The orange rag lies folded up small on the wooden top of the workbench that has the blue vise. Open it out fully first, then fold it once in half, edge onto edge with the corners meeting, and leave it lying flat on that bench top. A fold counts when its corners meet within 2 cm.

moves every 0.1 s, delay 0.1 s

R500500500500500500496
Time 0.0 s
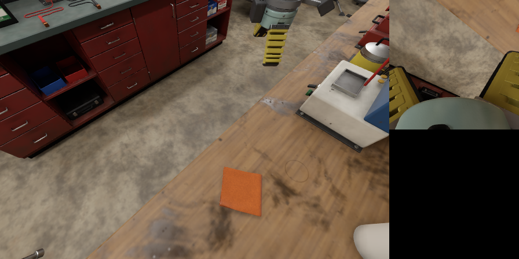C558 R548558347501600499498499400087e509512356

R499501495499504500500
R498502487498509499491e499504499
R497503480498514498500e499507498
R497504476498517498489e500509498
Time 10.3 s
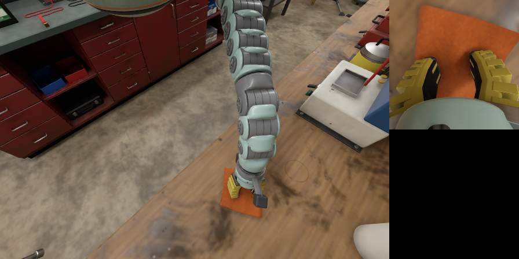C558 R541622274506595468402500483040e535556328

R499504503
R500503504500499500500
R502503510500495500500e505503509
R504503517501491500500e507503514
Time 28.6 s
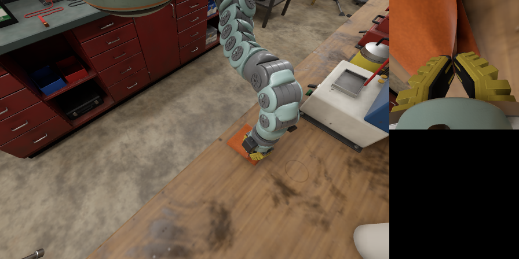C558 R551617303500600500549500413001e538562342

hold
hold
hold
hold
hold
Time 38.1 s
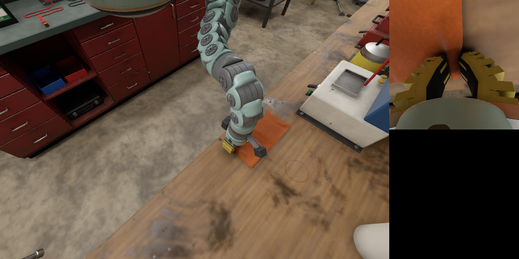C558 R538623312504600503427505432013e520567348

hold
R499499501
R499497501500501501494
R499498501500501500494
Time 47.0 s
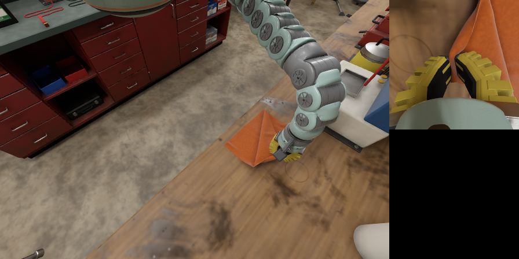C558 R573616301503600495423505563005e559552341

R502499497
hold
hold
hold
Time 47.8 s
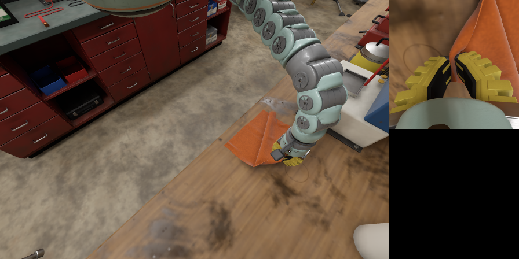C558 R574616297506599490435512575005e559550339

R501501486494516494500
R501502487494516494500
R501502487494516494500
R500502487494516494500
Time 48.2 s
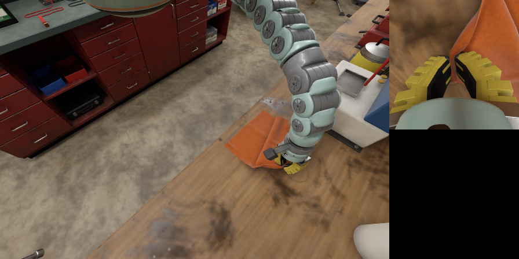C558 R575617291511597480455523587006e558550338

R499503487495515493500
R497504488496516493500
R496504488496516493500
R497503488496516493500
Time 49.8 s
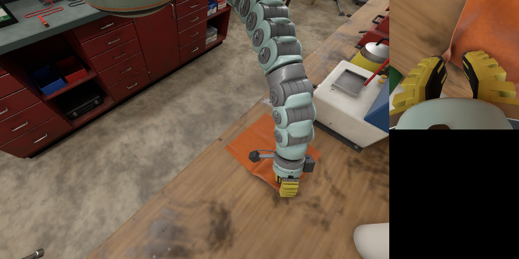C558 R570619277518588456517541590026e552554335

R502483499
R500485500
R499492501
R500497500
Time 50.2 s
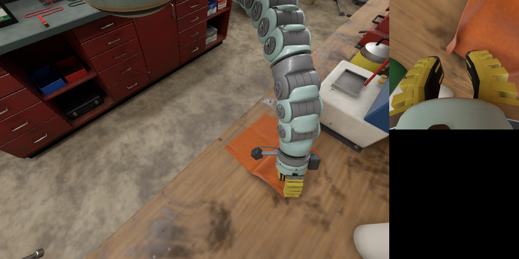C558 R570614277518588456517541590032e553547335

hold
hold
R500501498502506496500
R499502497504512492500
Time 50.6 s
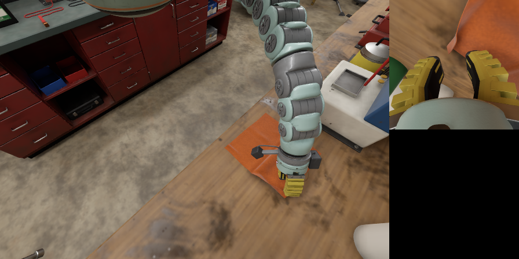C558 R570613277518588457517541590032e554547335

R498503496505515490500
R498503497506516490500
R499504498506516490500
R499503497505515490500
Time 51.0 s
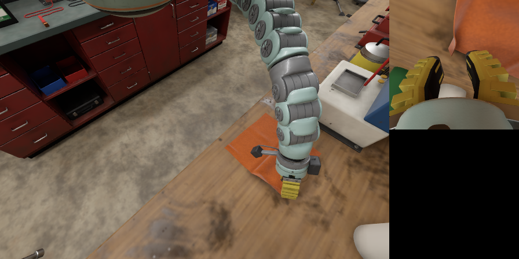C558 R570614276521589459539531587032e551549333

R499503496505515490500
R498503496505515490500
R499503496505515489500
R499503497505515489500
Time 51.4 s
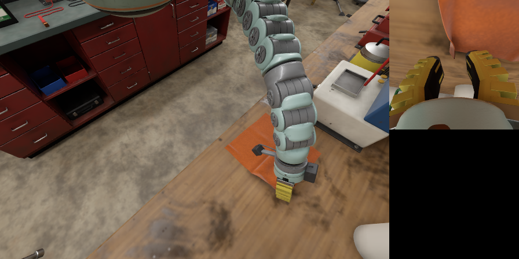C558 R569615274524589461561518578032e548551331

R498502496505515490500
R499502497504514491500
R499502498503509494500
hold
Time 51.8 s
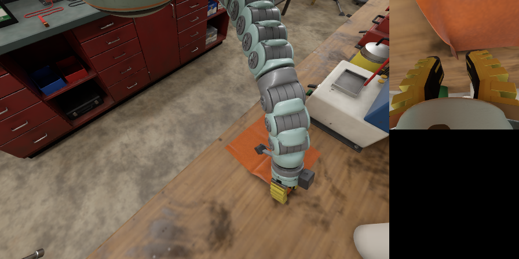C558 R568616273529588461577503563032e545552329

hold
hold
hold
Re500495498
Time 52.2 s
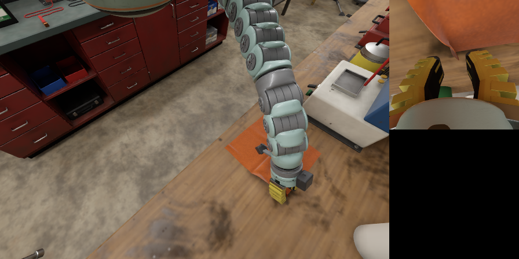C558 R568616273530587462579500561032e544553329

Re499491495
hold
Re497493495
R500501501
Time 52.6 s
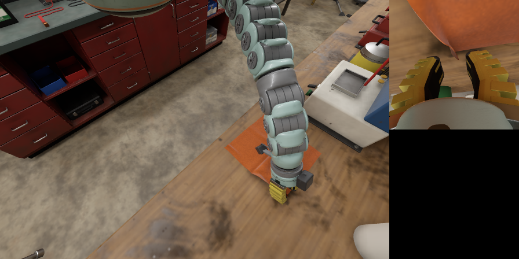C558 R569616272530587461579500561032e544551328

Re496496496
R501500500
hold
Re495500498
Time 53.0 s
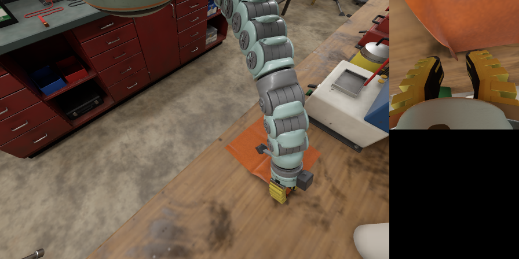C558 R569617273529587462579500561032e542549326

hold
Re494502499
R501499500
Re495505501
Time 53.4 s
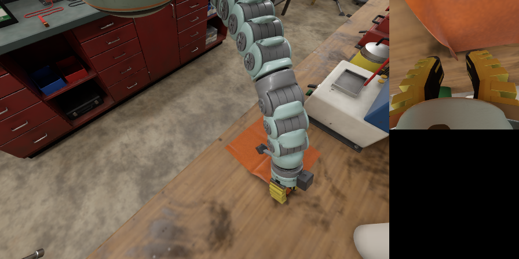C558 R569617273529588462579500561032e541550326

Re495508503
hold
Re496511504
Re496514505
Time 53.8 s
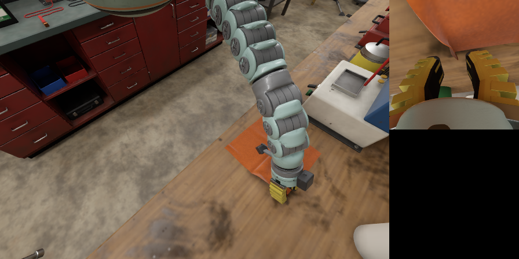C558 R569617273529588462579500561032e539552327

Re497514506
Re500512505
Re501510504
Re502509504
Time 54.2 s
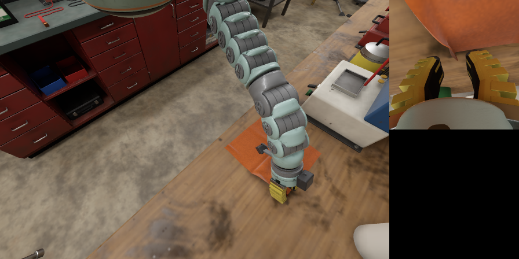C558 R569616273529588462579500561032e538557329

hold
Re504505503
R500500499
hold
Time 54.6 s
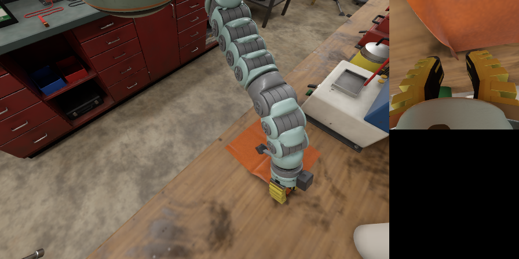C558 R568616273530588462579500561032e539560330

Re503502502
R500501500
R500505500
R499509500
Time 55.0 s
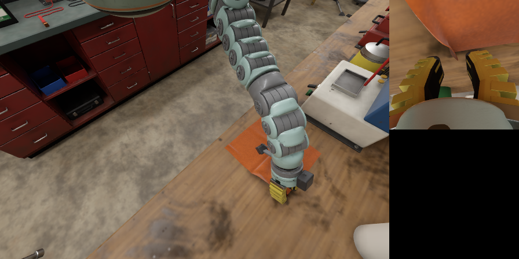C558 R569617273530587462579500561032e540561331

R500509501
R500508502e500495498
Re499499500
Re499500501
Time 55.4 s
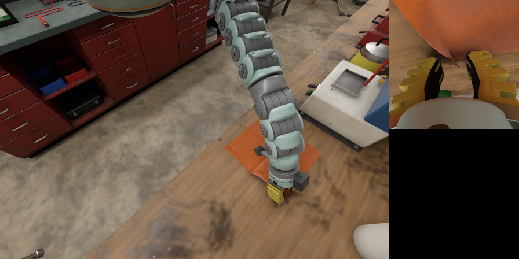C558 R569620273530587462579500561032e540558329

Re499499501
R500500500499500500468e500499500
Re500499500
R500500500500500500500
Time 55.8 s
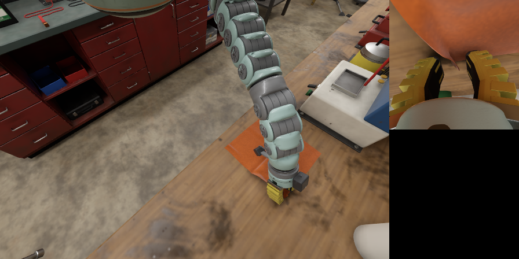C558 R568620273530587461579500561032e540558329

hold
hold
hold
hold
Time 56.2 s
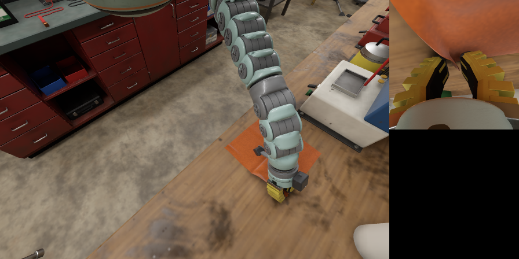C558 R568620273530587461579500561014e540558329

hold
R500500501500498500500
R501498503501494500500e500490495
R502495505502491501500
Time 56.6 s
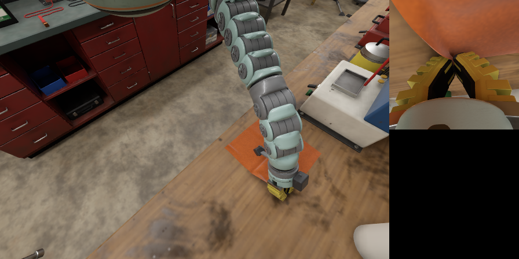C558 R568620273530587461579500562000e540558329

R504491506501490501500
R502495507501491501500
R500497504
R500500501501498500500
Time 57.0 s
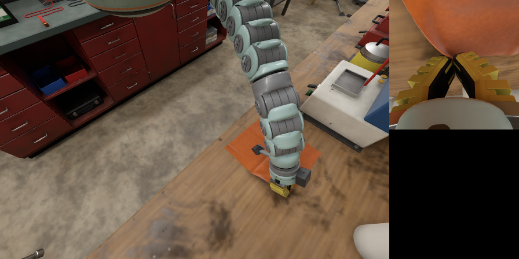C558 R569618275534588467570501572000e540550326

hold
hold
hold
hold
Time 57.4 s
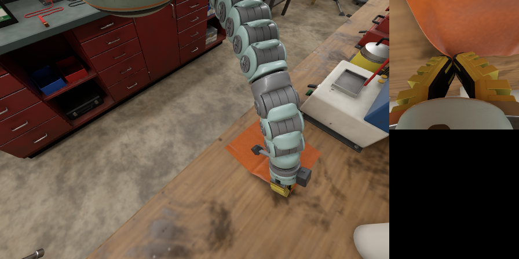C558 R569618275534588468568500573000e539551326

hold
hold
hold
hold
hold
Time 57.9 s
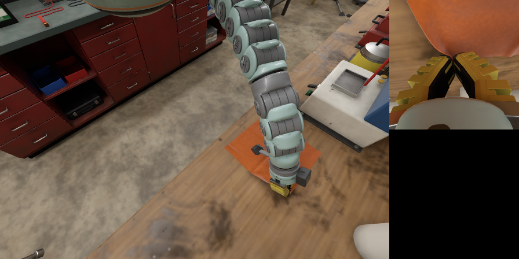C558 R569618276534588468569500573000e539551326

hold
hold
hold
hold
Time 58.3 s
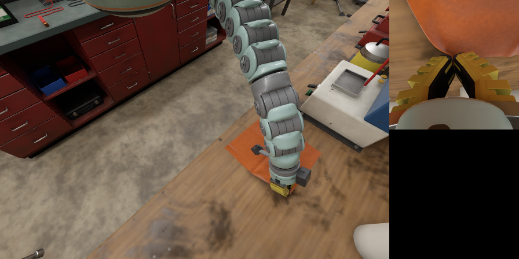C558 R569618276534588468569500573000e539551326

hold
hold
hold
hold
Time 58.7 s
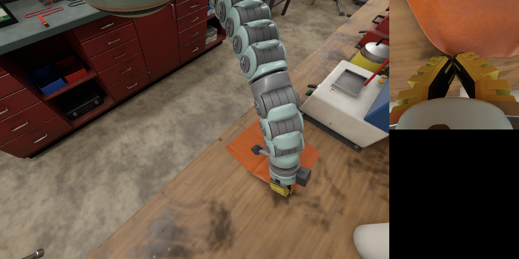C558 R569618276534588468569500573000e539551326

hold
hold
hold
hold
hold
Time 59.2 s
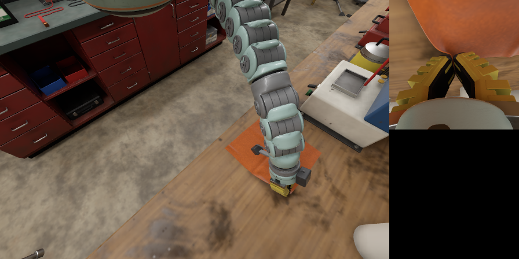C558 R569618276534588468569500573000e539551326

hold
hold
hold
hold
hold
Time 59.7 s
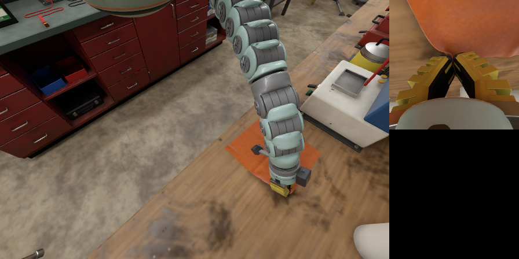C558 R569618276534588468569500573000e539551326

hold
hold
hold
hold
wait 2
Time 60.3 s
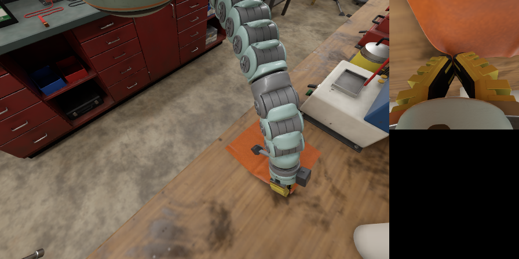C558 R569618276534588468569500573000e539551326

hold
hold
hold
hold
hold
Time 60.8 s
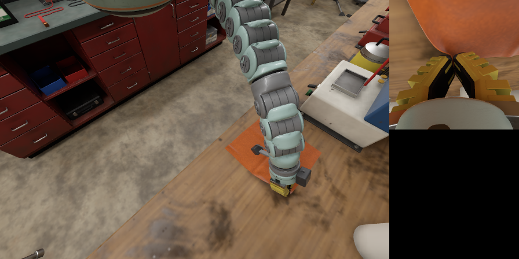C558 R569618276534588468569500573000e539551326

hold
hold
hold
hold
hold
